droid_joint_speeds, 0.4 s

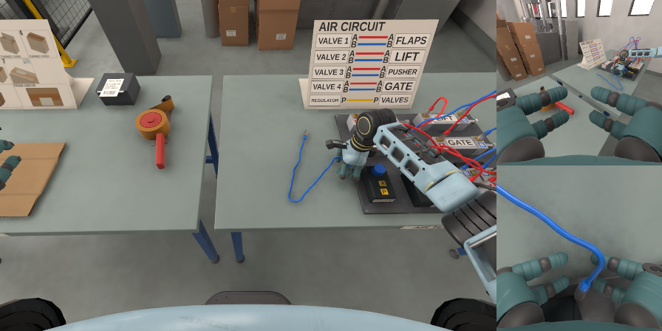R joints 41 37 -48 64 55 -79 26, 529 -310 825, 0 4 -100, 98 -18 0, 25, tips 19 -21 109, 19 21 109, -19 21 109, -19 -21 109. L joints 2 135 -61 114 51 73 124, 374 401 1164, 67 -71 -21, -73 -68 1, 26, tips 19 21 109, 19 -21 109, -19 -21 109, -19 21 109. Torso joints 791. Base. Head 0 57. Camera 123 1 1478, 54 0 -84, 0 -100 0

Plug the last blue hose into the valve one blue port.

[0.01, -0.02, 0.01, -0.02, -0.01, -0.01, 0.07, 0.77, 0.000, 0.000, 0.000, 0.000, 0.000, 0.000, 0.000, 0.000, 0.000, 0.000, 0.000, 0.000, 0.00, 0.00, 0.00, 0.00, 0.00, 0.00, 0.00, 0.76, 0.000, 0.000, 0.000, 0.000, 0.000, 0.000, 0.000, 0.000, 0.000, 0.000, 0.000, 0.000, 0.000, 0.000, 0.000, 0.000, 0.00, 0.00]
